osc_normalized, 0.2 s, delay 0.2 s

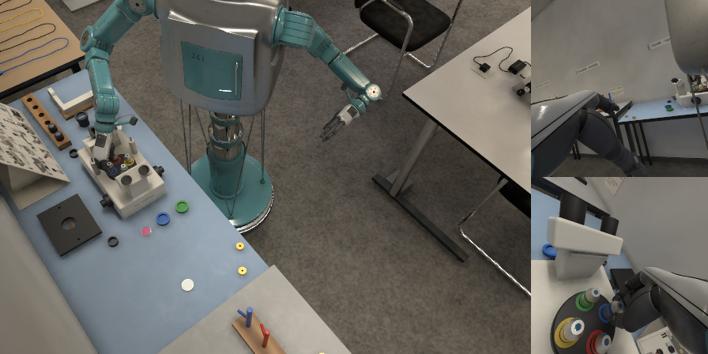R 407 -280 129, 0 1 -100, 100 -1 0, 7, tips 10 31 124, 21 63 125, 6 45 70. L 45 399 150, 46 -58 -67, -83 -1 -55, 96, tips 15 12 123, 21 -106 124, 4 -106 125. Base. Camera 1150 403 1471, -54 -10 -84, -27 96 6

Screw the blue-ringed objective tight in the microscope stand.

[0.000, 0.000, 0.000, 0.000, 0.000, 0.000, 1.00, -0.005, -0.065, 0.013, -0.014, 0.059, 0.012, 0.000, 0.000, 0.000, 0.000, 0.000, 0.000, 0.000, 0.000, 0.000, -1.00, 0.000, 0.000, 0.000, 0.000, 0.000, 0.000, 0.000, 0.000, 0.000, 0.000, 0.000, 0.000]
